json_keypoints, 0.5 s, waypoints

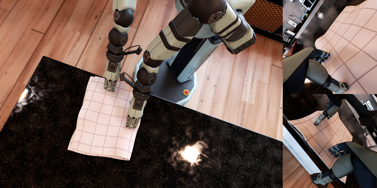R 516 111 934, -3 -2 -100, 63 77 -3, 76, tips 13 -5 104, 19 83 105, 4 84 105, -10 83 102. L 514 271 929, 2 0 -100, -62 -78 -2, 81, tips 16 8 102, 18 -89 104, 3 -90 105, -10 -90 102. Camera 664 410 1765, -25 -22 -94, -89 44 13
{"right": {"points": [519.0, 114.0, 1053.7, 485.6, 74.2, 935.4, 546.3, 148.3, 932.2], "thumb": [12.7, -4.8, 104.3], "index": [18.8, 83.3, 105.4], "middle": [3.9, 84.0, 105.4], "ring": [-10.4, 83.2, 102.4]}, "left": {"points": [511.3, 271.1, 1048.6, 482.6, 232.0, 927.8, 545.4, 310.6, 929.4], "thumb": [15.9, 7.6, 102.0], "index": [18.2, -89.3, 104.2], "middle": [3.4, -89.5, 104.9], "ring": [-10.1, -89.7, 101.8]}}

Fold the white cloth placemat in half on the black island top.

{"right": {"points": [549.5, 106.2, 1049.7, 515.0, 65.3, 932.1, 576.7, 138.7, 927.6], "thumb": [12.7, -4.7, 104.4], "index": [17.3, 83.6, 105.4], "middle": [1.7, 83.7, 105.3], "ring": [-10.4, 83.4, 102.4]}, "left": {"points": [511.0, 271.6, 1041.7, 484.3, 235.4, 921.6, 540.5, 306.1, 921.8], "thumb": [15.0, 6.1, 103.0], "index": [18.2, -89.5, 104.4], "middle": [3.1, -85.4, 106.8], "ring": [-9.9, -90.5, 101.9]}}
